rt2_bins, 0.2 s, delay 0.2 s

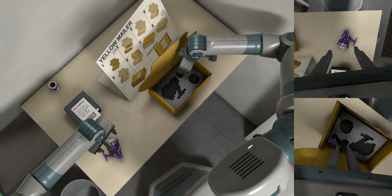R 569 -265 918, 14 9 -99, -54 84 0, 24. L 470 190 957, 0 -12 -99, -35 93 -11, 77. Base. Camera 140 200 2368, 26 -17 -95, -57 -82 -1

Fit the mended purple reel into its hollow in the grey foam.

0 128 128 128 128 126 126 254 125 126 119 127 124 99 108 128 128 128
